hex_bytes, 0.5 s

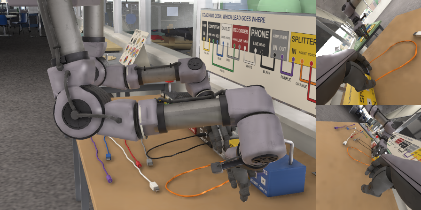R 180 396 779, 16 96 24, -13 -22 97, 29, tips 15 25 125, 22 69 126, 5 69 126, -11 40 66, -27 38 59. L 178 411 1070, 24 96 -17, -22 22 95, 29, tips 15 -25 125, 22 -69 126, 5 -68 125, -11 -40 66, -27 -38 59. Base. Camera 1291, 0 26 97, 100 0 0

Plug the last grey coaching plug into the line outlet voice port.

800800800800800800B298008008008008008008008008008008008008008008008907FB73C800800800B26800800800800800800800800800800800800800800800800800800
